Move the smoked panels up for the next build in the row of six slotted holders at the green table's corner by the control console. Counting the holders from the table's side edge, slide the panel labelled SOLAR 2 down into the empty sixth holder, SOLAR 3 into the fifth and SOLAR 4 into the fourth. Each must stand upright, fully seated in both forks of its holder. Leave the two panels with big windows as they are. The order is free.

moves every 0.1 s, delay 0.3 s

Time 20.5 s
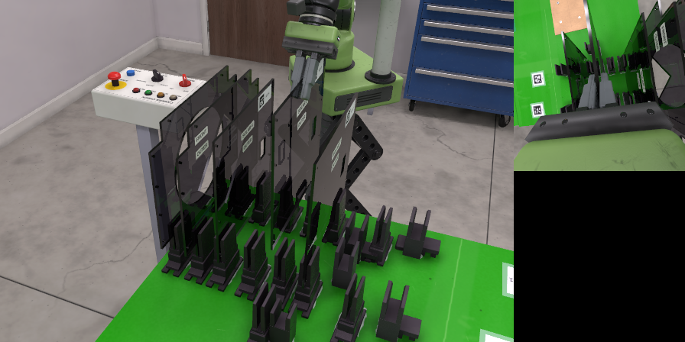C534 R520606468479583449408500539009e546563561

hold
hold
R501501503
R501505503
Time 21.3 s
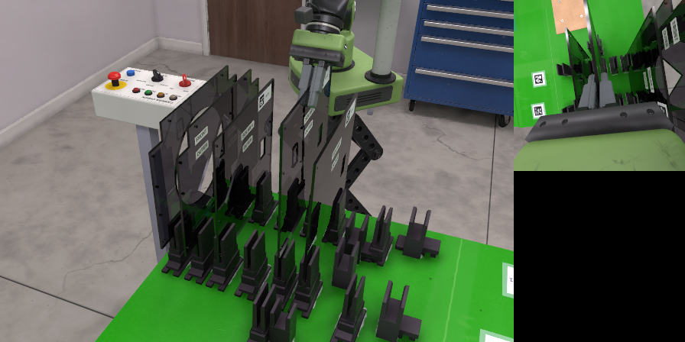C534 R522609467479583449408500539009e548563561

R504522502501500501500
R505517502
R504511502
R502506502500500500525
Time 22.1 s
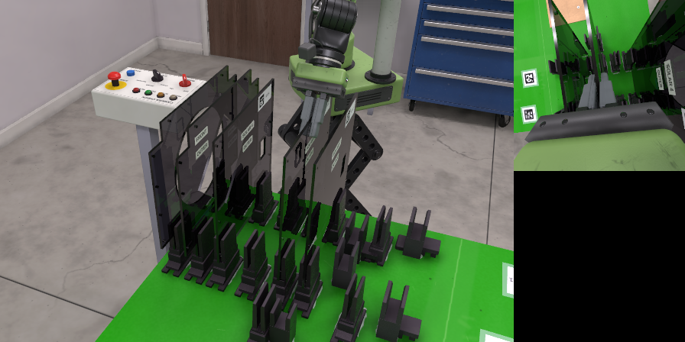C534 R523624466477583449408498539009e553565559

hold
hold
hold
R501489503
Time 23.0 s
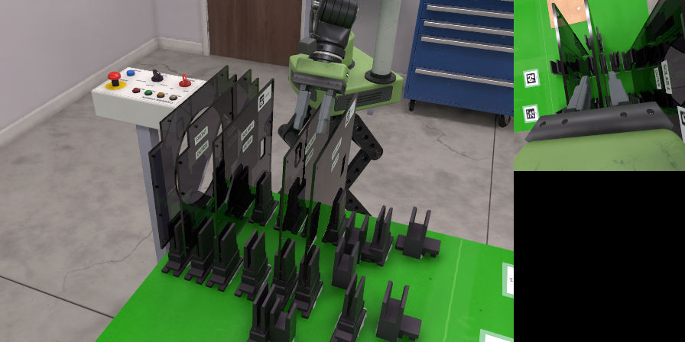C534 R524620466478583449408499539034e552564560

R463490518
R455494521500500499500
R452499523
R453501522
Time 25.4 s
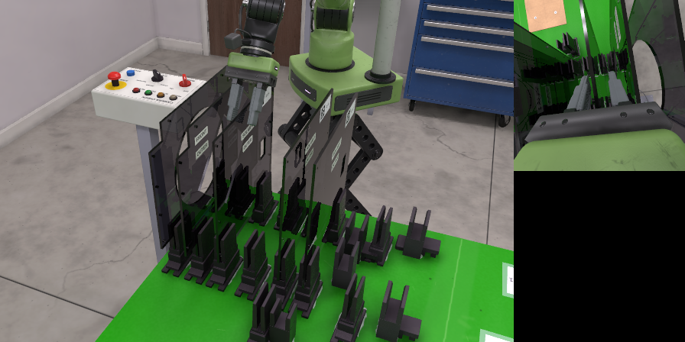C534 R491624479479584449408500539034e535563564

hold
hold
hold
hold
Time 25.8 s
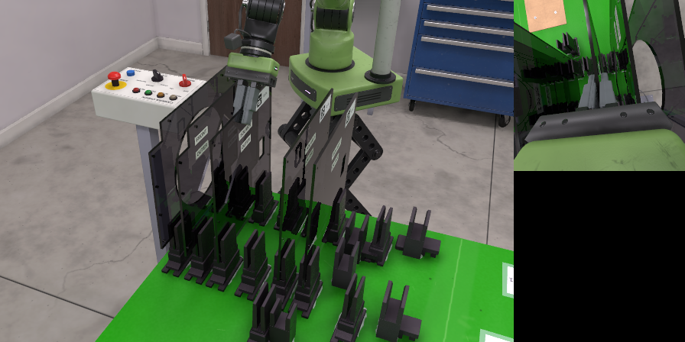C534 R491624479479584449408500539009e535563563

hold
R500492502
R500484502
R500471502499500501500
R500461503
R501460502
R502466501
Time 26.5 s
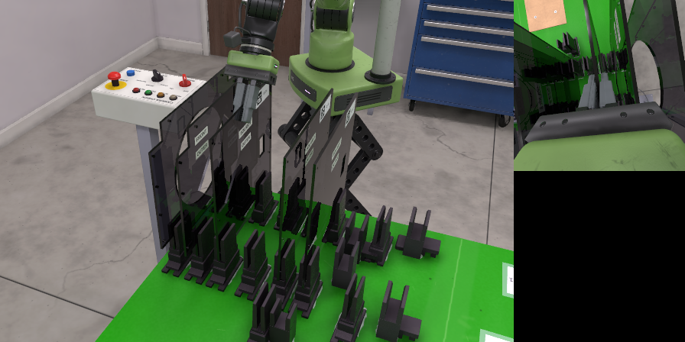C534 R491622479479584450408500539009e534563564

R508477497
R516486494
R527493491
R533496490
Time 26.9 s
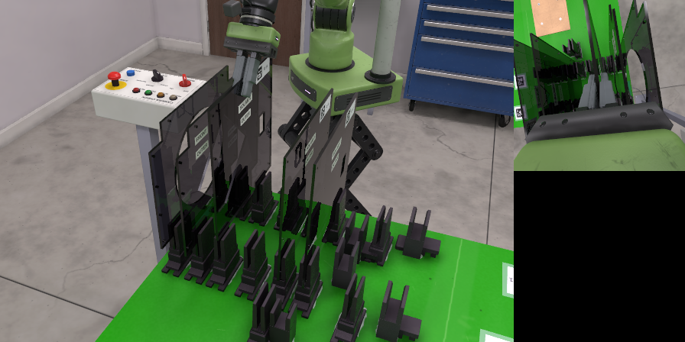C534 R491608480479584450408500539009e531561566

R531501492
R522504495
R511503499
hold
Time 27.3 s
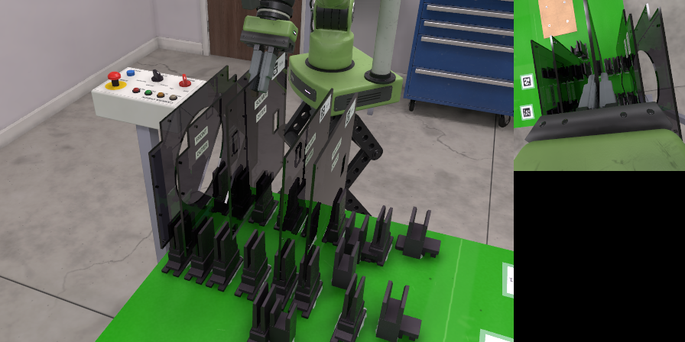C534 R501605475478583449408500539009e537561565

hold
hold
R502501502
R502505502
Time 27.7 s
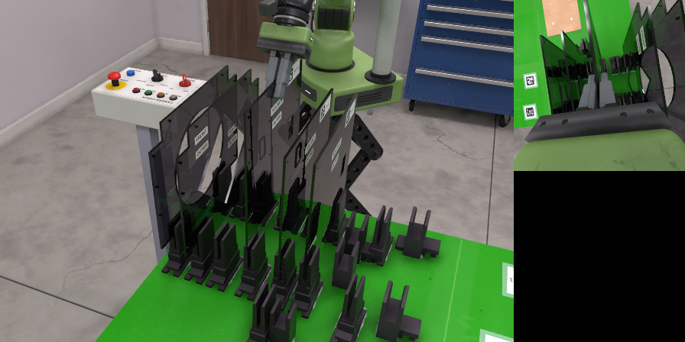C534 R506607473478583449408500539009e540561564

R501510502
R501513503
R502519503
R503523502
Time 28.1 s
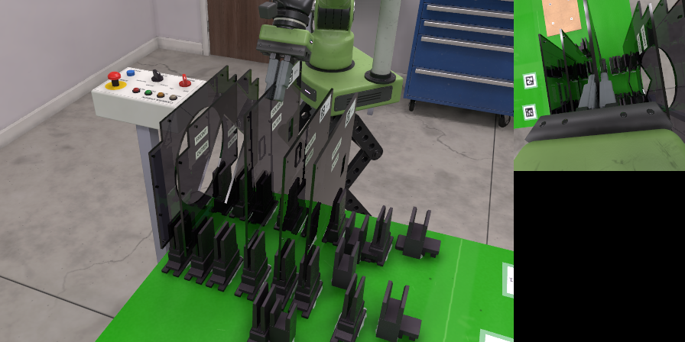C534 R507609473478583449408500539009e541561564

R505522502
R505518502501500500500
R504511502
R503507502500500500525
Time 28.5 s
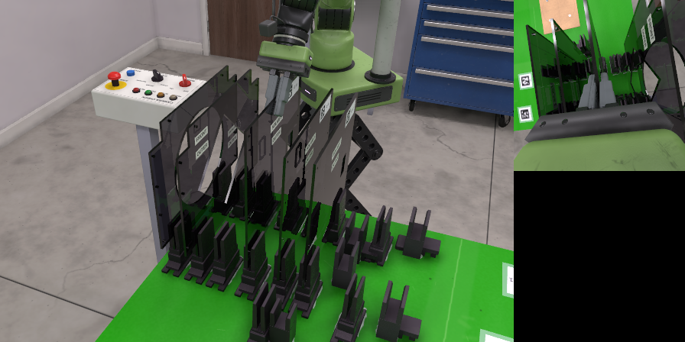C534 R507618473478583448408500539009e544562562

hold
hold
hold
R500500501
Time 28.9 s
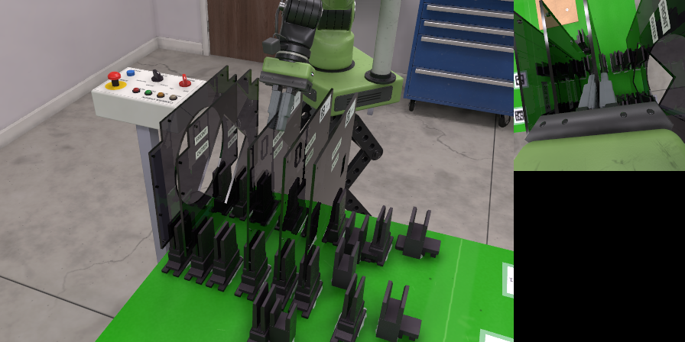C534 R508624472478583449408499539009e546563561

hold
hold
R501498502
hold
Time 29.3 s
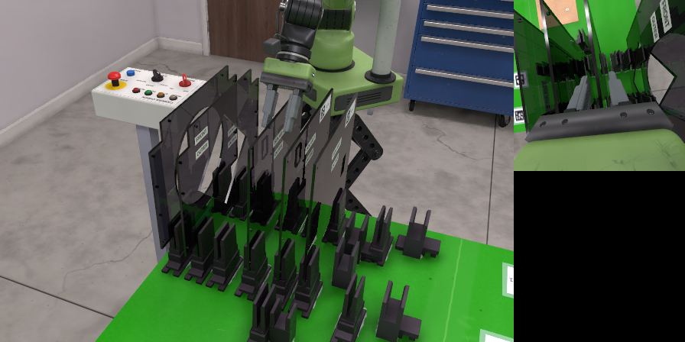C534 R508625473478583449408499539034e546563561

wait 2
R501489504
R502478506
R504467510
R506460514500500500536
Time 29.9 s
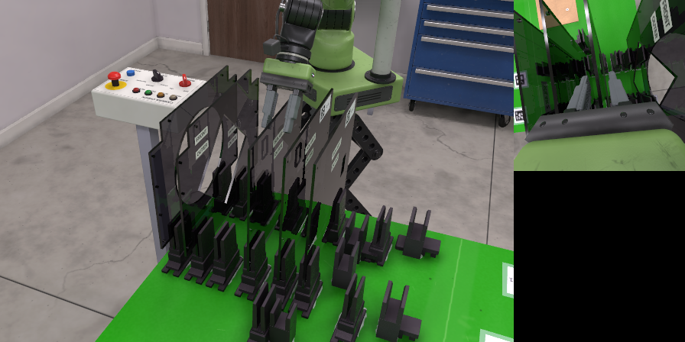C534 R508624473478583449408499539034e546563561

R508458518
R509461520
R508470519
R506480515
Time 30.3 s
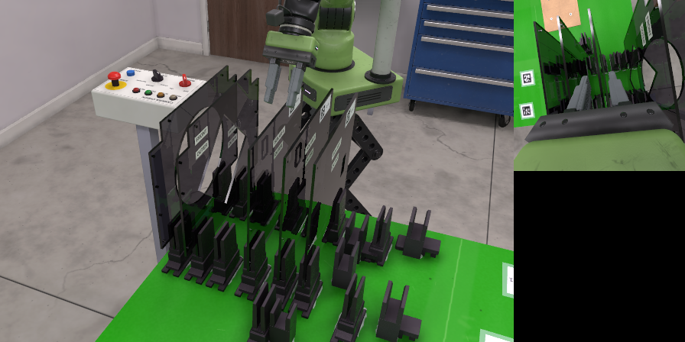C534 R510610477478583449408499539034e547558565

R503489509
hold
hold
hold
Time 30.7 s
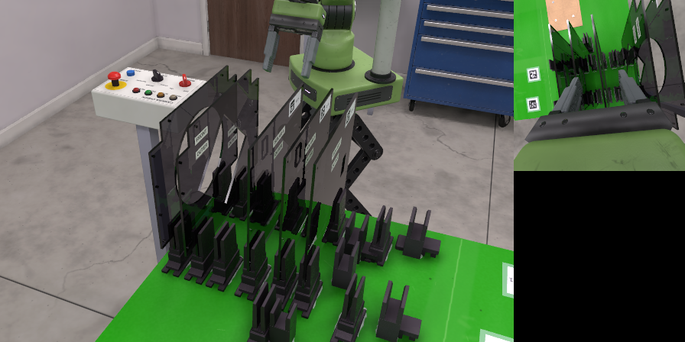C534 R513599484478583449408499538070e549550573

hold
hold
hold
hold
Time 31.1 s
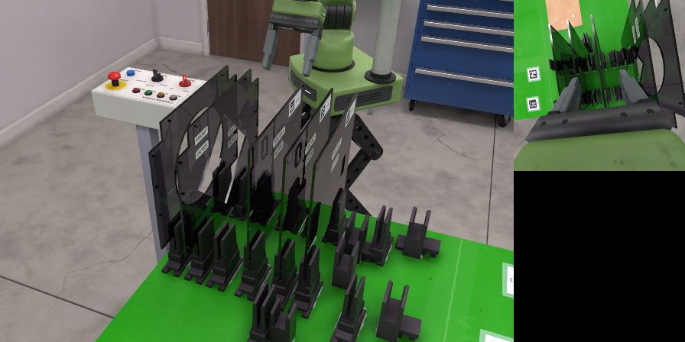C534 R513599484478583449408499538070e549550573

hold
hold
hold
hold
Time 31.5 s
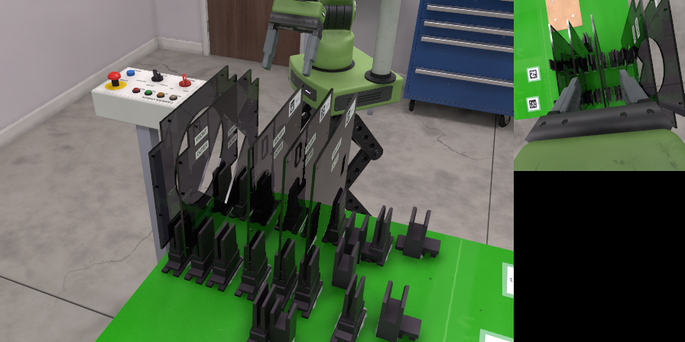C534 R513599484478583449408499538070e549550573

hold
hold
hold
hold
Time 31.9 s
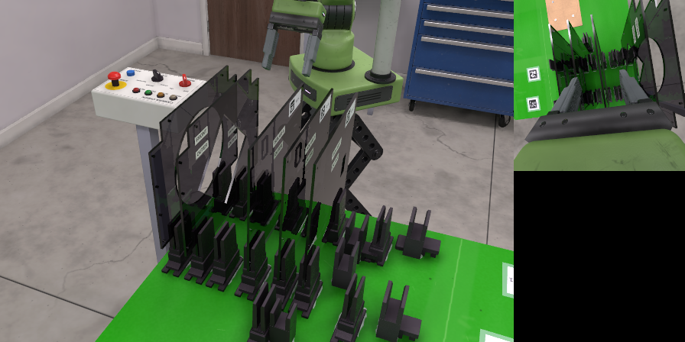C534 R513599484478583449408499538070e549550573

done
